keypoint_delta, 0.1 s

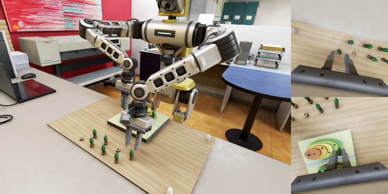R -89 388 711, -11 98 -16, -83 0 56, 15. L -31 416 466, -12 98 -16, -82 0 57, 32. Base. Camera 496, 2 43 90, 100 -4 0

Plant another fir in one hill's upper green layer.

R503517502494499504506500496 L499501499499500498499500498 B500500500
